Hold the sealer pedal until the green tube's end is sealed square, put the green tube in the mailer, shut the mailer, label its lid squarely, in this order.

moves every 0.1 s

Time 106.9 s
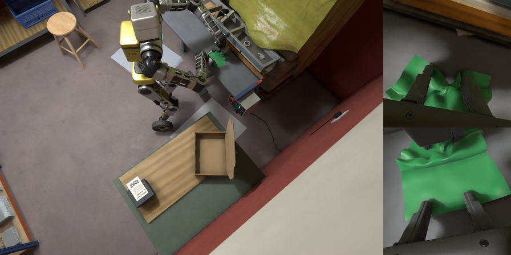C571 R539866515545580540567500426050e509798425 L561867531520596517564500423042e504786569

R500504499 L500504500500500501490
hold
R500505499
L499503500500500500490
L499503501500500500490
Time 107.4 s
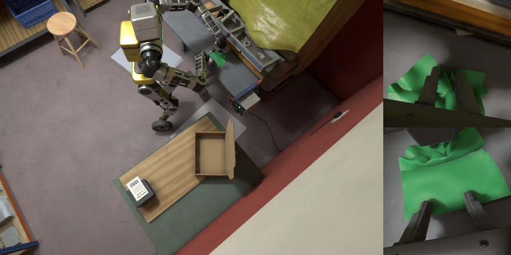C571 R539866515545580540567500426050e509798425 L561867531520596517564500423023e504786569

L500503501500500500503
L500504501
L500504501500500501492
hold
hold
hold
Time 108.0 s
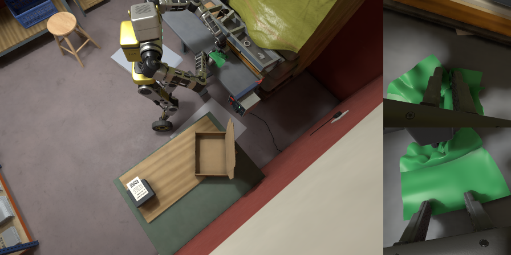C571 R539866515545580541567500426050e509798425 L561867531520597517564500423015e504786569

L499503501500500500492
L499503501500500500492
L500504501500500500495
R500504499
hold
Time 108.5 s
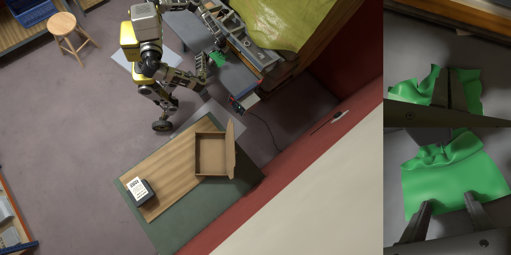C571 R539866515545580540567500426050e509798425 L561867531520596517564500423002e504786569

hold
R500505499 L500503501
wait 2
L500502501501499499500
L500500501502500498500
L502496502503500497500
L503492503504500496500
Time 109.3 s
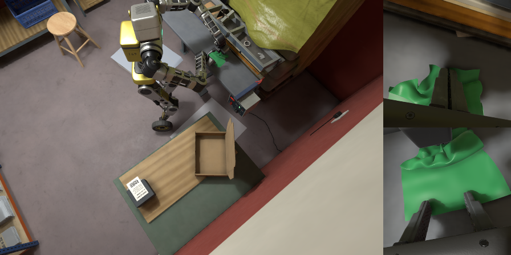C571 R539866515545580540567500426050e509798425 L561866531523595519564500423002e504785569

R500504499 L504490503505500494500
L504491502505501494500
L505492503505501494500
L506493504506500494500
L506495504506500493500
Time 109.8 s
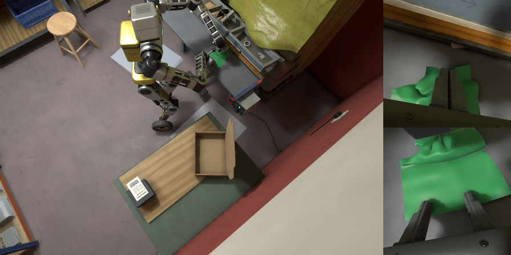C571 R539866515545580540567500426050e509798425 L564861533534589529564500423002e505783570

L506498504505501493500
L506499504505501494500
L506499504505501494500
L506499504506501494500
L506498504505501493500
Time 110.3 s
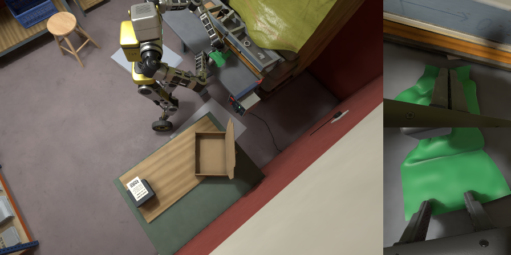C571 R539866515545580540567500426050e509798425 L567860535545581537562500422002e505783568

L506498504505501493500
L505498505505500494500
L505498504505500494500
L506497504505501494500
L506497504505501494500
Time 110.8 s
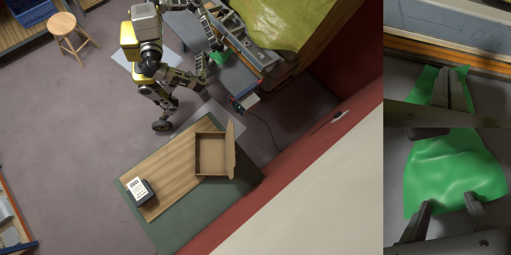C571 R539866515545580540567500426050e509798425 L570859538555572543561500421002e505784567

L506498503504501495500
L504499502503500496500
L502499502502500498500
L501500502501500499500
hold
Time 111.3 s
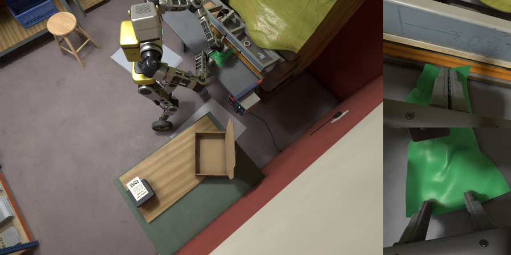C571 R539866515545580540567500426050e509798425 L572858539559567545561500421002e506785566

hold
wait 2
R498500498
R496496497499500500504
R494490494
R492487491499500501514
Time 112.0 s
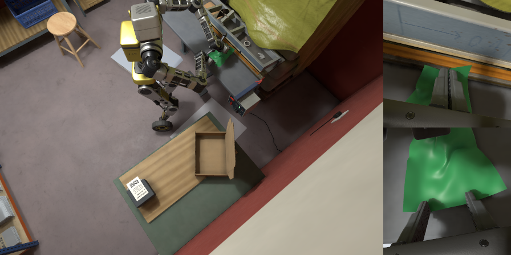C571 R538864513545580540567499426054e510797423 L572858539559567545561500421002e506785566

R491487489499501502500
R490489487499501502512
R489490485499501501500
R489492484498501502513
R490493483498501502500
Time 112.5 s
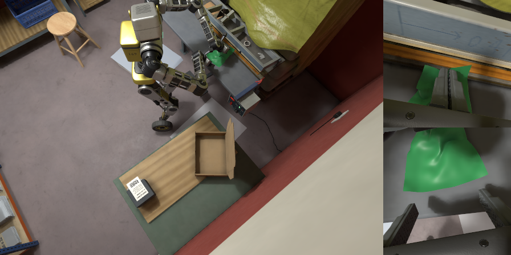C571 R532858506543582537566500425093e510794416 L572858539559567545561500421002e506785566

R490493484498501502507
R492494487
R495496491499501501500
R498498496
hold
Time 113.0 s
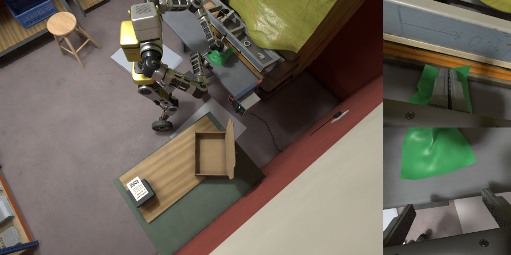C571 R529856500542584535565500424100e510792411 L572858539559567545561500421002e506785566

R500500500
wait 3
L501501501501500499500
L503501502502501497500
L505501503503501496500
L505501503503500495500
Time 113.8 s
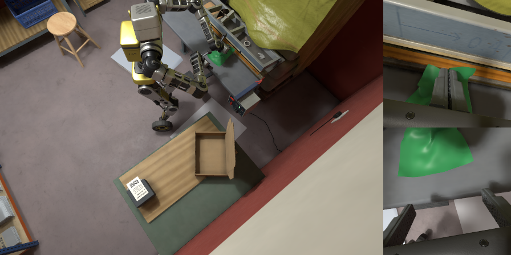C571 R529855500542584535565500424100e510792411 L573858540562564547560500420002e506785565

L504501503504500495500
L504501503504501495500
L505501502504501495500
L505502502503500496500e502501493
L504501503502500497500
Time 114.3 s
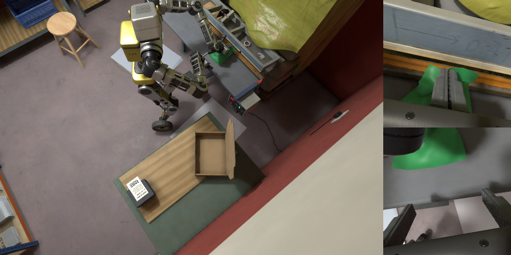C571 R529856500542584535565500424100e510792411 L575859541567555550560500420002e506787562

L504501504502500497500e503496495
L504502504
L505502503501500499500
L504501503501500499500
L504501503501500498500
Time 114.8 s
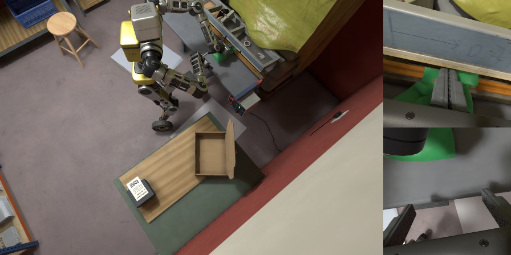C571 R529855500542584535565500424100e510792411 L578860543569551552560500420002e507787560

L504501503
L503501503501500499500
L503501503
L503501502
L503501501
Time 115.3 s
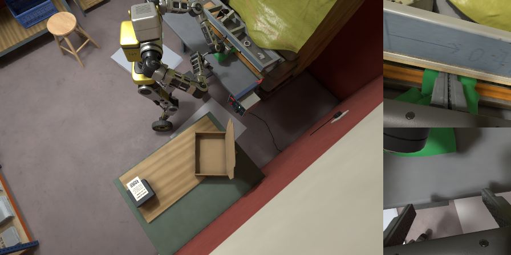C571 R529855500542584535565500424100e510792411 L579860544570549552560500420002e507788560

L502501501500500499500
hold
hold
L500500501
hold
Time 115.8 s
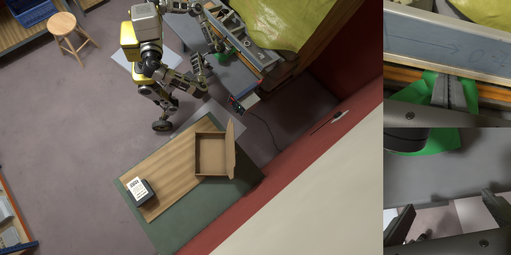C571 R529856500542584535565500424100e510792411 L580860544570548552560500420002e507788560

L501502501
L501503500501500501500
L500503500
L500504500
hold
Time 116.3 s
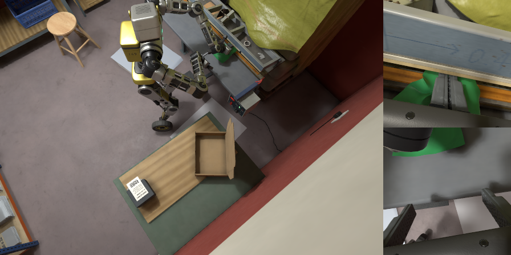C571 R529855500542584535565500424100e510792411 L580861545570548553560501420002e507788559

L500503500
hold
hold
hold
L500502500499500500515
L500502500499500500507
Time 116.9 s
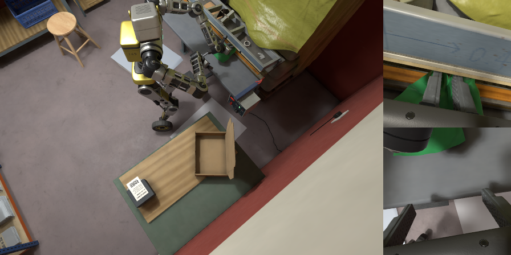C571 R529856500542584535565500424100e510792411 L580861545570548553560500420015e507789559

hold
hold
hold
hold
L500501500500500500509
L500502500
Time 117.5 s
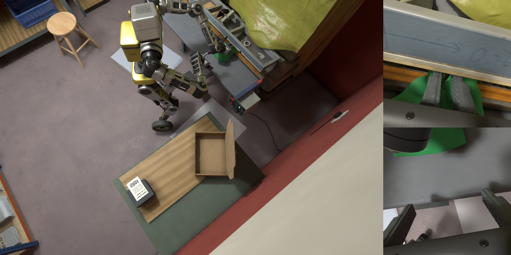C571 R529855500542584535565500424100e510792411 L580861545570548553560500420016e507789559

hold
L500503500
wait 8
L499502500
hold
L500503500
hold
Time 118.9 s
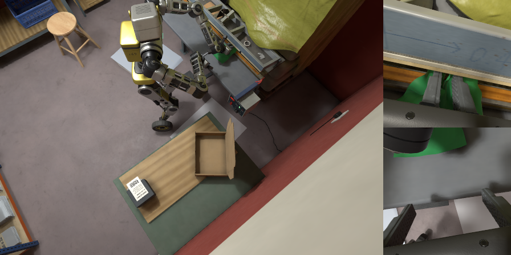C571 R529855500542584535565500424100e510792411 L580861545570548553560500420016e507789559

hold
hold
hold
hold
L499502500
hold
L500503500
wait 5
L499502500
hold
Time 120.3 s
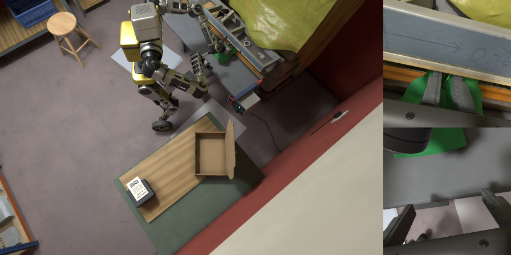C571 R529856500542584535565500424100e510792411 L580861545570548553560500420016e507789559

L500503500
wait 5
L500502500
hold
L500503500
hold
hold
hold
hold
L499502500
hold
L500503500
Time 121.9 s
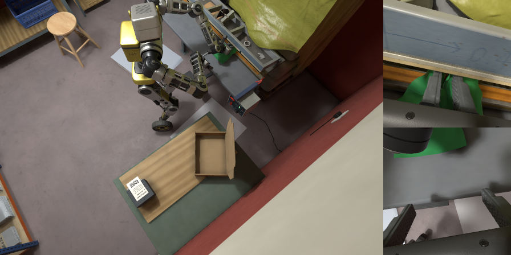C571 R529856500542584535565500424100e510792411 L580861545570548553560500420016e507789559

hold
hold
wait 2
L500502500500500501508
hold
hold
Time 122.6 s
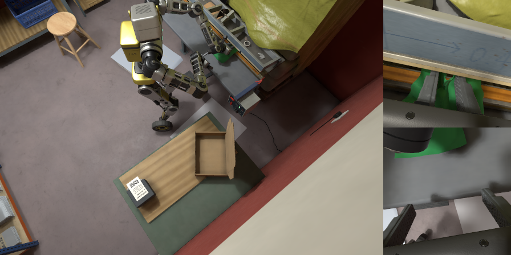C571 R529855500542584535565500424100e510792411 L580861545570548553560501420024e507789559

hold
hold
hold
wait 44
L499502500500500500508
hold
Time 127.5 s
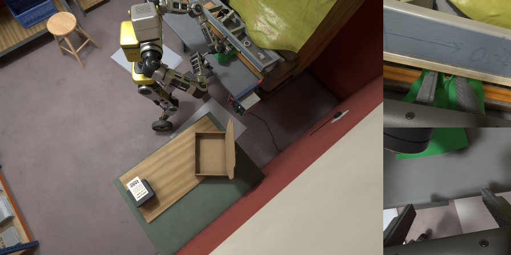C571 R529855500542584535565500424100e510792411 L580861545570548553561500420032e507789559

hold
hold
L500501499
hold
hold
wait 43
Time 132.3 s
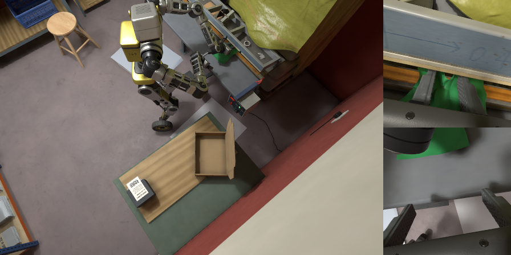C571 R529855500542584535565500424100e510792411 L580861545570548553560500420032e507789559

L500501500500501501508
hold
hold
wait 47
L500501500500500500508
hold
